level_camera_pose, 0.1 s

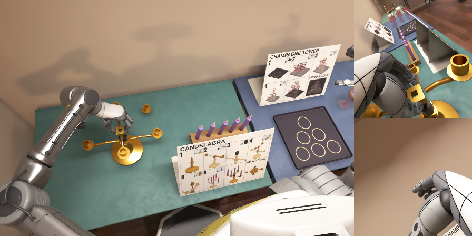R 596 565 495, -86 11 49, 44 -30 85, 104, tips 9 -10 133, 25 112 135, 7 113 135, -11 113 131. L -169 874 380, 6 98 -18, -97 1 -25, 28, tips 15 -29 134, 26 -73 135, 7 -73 135, -11 -46 60. Base. Camera 1123, 6 89 45, 100 -7 0
R649641374414511549544470585104t500500500i500500500m500500500r500500500 L458719345506598482403501475028t500500500i500500500m500500500r500500500 B500500500

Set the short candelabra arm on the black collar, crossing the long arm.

L458719345506598482403501474013t500468488i497516495m500515494
